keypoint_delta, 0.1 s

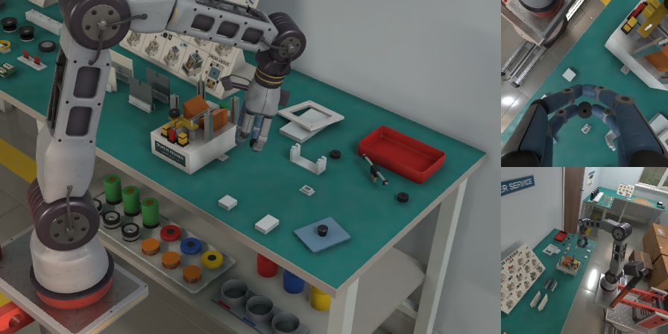R 15 958 1393, -25 97 -1, -2 0 100, 0, tips 18 -7 143, 18 3 142, -18 17 145, -18 -17 145. Base. Camera 1100, 1 59 80, 100 -2 0

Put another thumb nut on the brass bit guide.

R473487522504500491498500491t500514493i500482490m500471485r500529485 B500500500
